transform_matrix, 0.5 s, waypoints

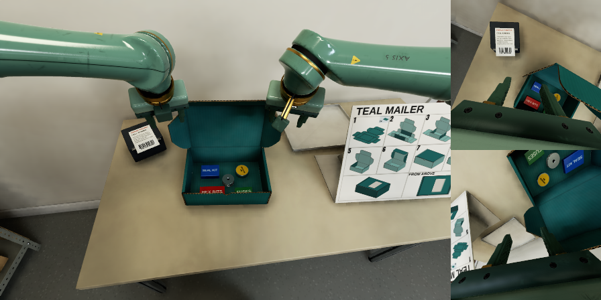R 537 -154 251, 36 -10 -93, 27 96 0, 59. L 533 148 253, 36 11 -93, 30 -95 1, 60. Base. Head 0 50. Camera 137 0 607, 64 0 -77, 0 -100 0
right matrix: -0.892 0.272 0.362 0.537 0.252 0.962 -0.101 -0.154 -0.376 0.001 -0.927 0.251; gripper: 0.059
left matrix: 0.884 0.302 0.356 0.533 0.283 -0.953 0.106 0.148 0.371 0.007 -0.929 0.253; gripper: 0.060
base: 0.000 0.000 0.000
head: 0.001 0.873

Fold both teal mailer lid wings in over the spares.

right matrix: -0.862 0.493 0.121 0.561 0.493 0.869 -0.028 -0.174 -0.120 0.035 -0.992 0.252
left matrix: 0.843 0.525 0.119 0.555 0.526 -0.850 0.029 0.169 0.117 0.038 -0.992 0.255
